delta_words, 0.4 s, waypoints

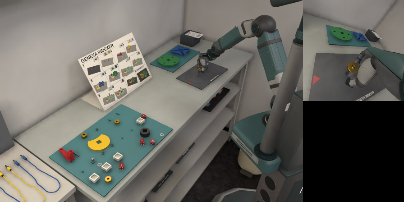R 288 905 1522, -21 98 -5, -14 2 99, 17, tips 16 25 106, 17 70 107, 6 45 62. Base. Camera 960, 0 60 80, 100 1 0

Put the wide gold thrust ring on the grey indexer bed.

R down 4 near 1 cw 1 tipleft 1 close 14t501508497i501493498m500500500
